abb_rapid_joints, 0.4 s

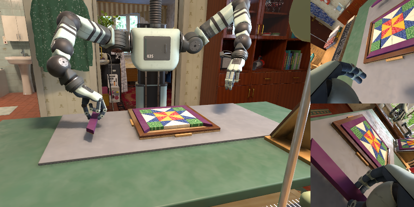R joints 113 42 34 73 22 -56 -127, 530 -285 52, 1 0 -100, -1 100 0, 20, tips 13 22 104, 20 55 105, 6 55 105, -8 34 51. L joints 160 46 0 123 10 -11 -69, 448 266 137, 0 0 -100, -78 63 0, 56, tips 13 -5 105, 20 -73 105, 6 -73 105, -9 -34 55. Torso joints 681. Base. Camera 1229 -172 297, -95 14 -28, 14 99 1
T_ROB_R: MoveAbsJ [112.9,42.0,33.6,72.7,21.7,-55.6,-126.6], vmax, fine, tool0;
T_ROB_R: g_MoveTo 20.1;
T_ROB_R: Set_thumb [12.5,22.5,104.0];
T_ROB_R: Set_index [20.0,54.9,105.1];
T_ROB_R: Set_middle [5.7,55.4,104.8];
T_ROB_R: Set_ring [-8.3,33.7,51.1];
T_ROB_L: MoveAbsJ [160.4,46.0,-0.1,123.0,9.6,-10.7,-68.6], vmax, fine, tool0;
T_ROB_L: g_MoveTo 55.7;
T_ROB_L: Set_thumb [12.8,-5.0,104.6];
T_ROB_L: Set_index [19.9,-73.4,105.3];
T_ROB_L: Set_middle [5.6,-73.3,105.0];
T_ROB_L: Set_ring [-8.6,-33.5,54.9];
Set_torso [680.7];
Set_base [0.0,0.0,0.0];

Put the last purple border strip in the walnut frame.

T_ROB_R: MoveAbsJ [110.7,42.3,47.8,88.6,23.3,-22.7,-94.0], vmax, fine, tool0;
T_ROB_R: g_MoveTo 5.3;
T_ROB_R: Set_thumb [13.8,38.0,99.4];
T_ROB_R: Set_index [18.8,46.6,102.2];
T_ROB_R: Set_middle [5.2,47.7,101.9];
T_ROB_R: Set_ring [-8.3,33.8,49.4];
T_ROB_L: MoveAbsJ [160.4,46.0,0.0,122.9,9.6,-10.7,-68.6], vmax, fine, tool0;
T_ROB_L: Set_thumb [12.7,-4.7,104.6];
T_ROB_L: Set_index [19.8,-73.8,105.3];
T_ROB_L: Set_middle [5.5,-74.0,105.0];
T_ROB_L: Set_ring [-8.6,-33.6,54.3];
Set_base [0.0,-0.1,0.0];
